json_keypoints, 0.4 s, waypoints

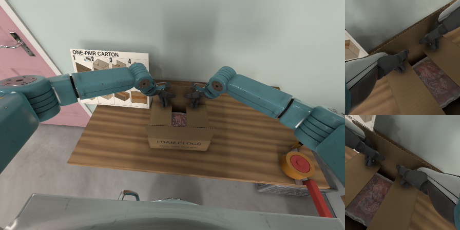R 523 -67 945, -32 26 -91, 94 1 -33, 0, tips 68 88 87, 25 83 123, 4 89 130. L 520 76 945, -32 -25 -91, -94 1 33, 0, tips 69 -87 86, 25 -82 123, 5 -86 130. Base. Head 4 54. Camera 108 5 1463, 59 4 -81, 7 -100 0
{"right": {"points": [561.6, -98.8, 1054.4, 513.7, -67.4, 948.5, 532.6, -67.3, 941.9], "thumb": [68.2, 87.5, 87.2], "index": [25.4, 82.5, 122.7], "middle": [4.4, 88.7, 130.2]}, "left": {"points": [559.0, 106.1, 1054.1, 510.7, 75.6, 948.1, 529.6, 75.5, 941.4], "thumb": [68.7, -87.4, 86.3], "index": [25.4, -81.6, 122.7], "middle": [4.6, -86.0, 129.6]}, "base": [0.0, 0.0, 0.000], "head": [0.070, 0.942]}

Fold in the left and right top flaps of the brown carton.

{"right": {"points": [563.3, -83.9, 1013.9, 513.9, -59.0, 907.0, 532.7, -58.7, 900.2], "thumb": [67.6, 87.8, 87.0], "index": [23.7, 64.8, 118.5], "middle": [5.3, 68.0, 125.9]}, "left": {"points": [560.4, 92.9, 1013.1, 511.2, 68.7, 905.9, 530.0, 68.5, 899.1], "thumb": [67.9, -88.1, 86.6], "index": [23.2, -64.9, 118.5], "middle": [5.3, -63.4, 124.4]}, "head": [0.068, 0.943]}
